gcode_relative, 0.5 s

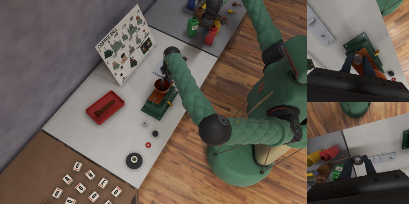R 509 -303 241, 0 0 -100, 38 93 0, 33. L 686 2 140, 0 0 -100, -39 92 0, 30. Camera 691 897 1384, 4 -51 -86, -99 -15 4

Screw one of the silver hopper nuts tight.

T1 G91 G1 X0.1 Y0.1 Z0.0 A0.0 B0.0 C0.0 S0.4
T2 G91 G1 X0.6 Y-0.7 Z0.0 A0.0 B0.0 C0.0 S36.1
